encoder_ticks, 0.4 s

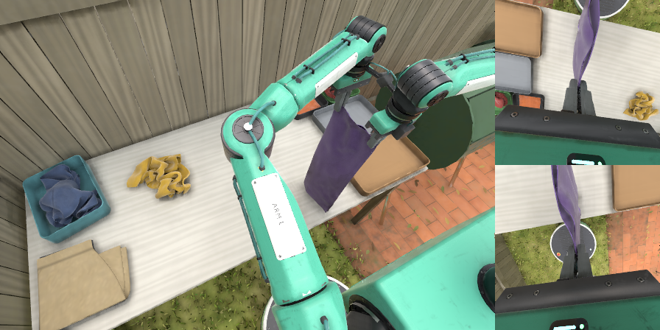R joints 110 43 -83 129 110 -96 87, 411 -146 509, 7 0 -100, 0 -100 0, 3. L joints 102 -3 -83 71 104 -101 -103, 559 -143 508, -7 0 -100, -1 100 0, 3. Torso joints 804. Base. Camera 181 355 1067, 47 -25 -85, -44 -90 2
3299,2541,1098,3512,3296,956,3038,3,3214,2011,1104,2854,3227,904,873,3,804,0,0,2048

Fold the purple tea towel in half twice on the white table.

3291,2513,1085,3512,3281,959,3060,2,3204,2038,1093,2888,3228,925,876,2,807,0,0,2048
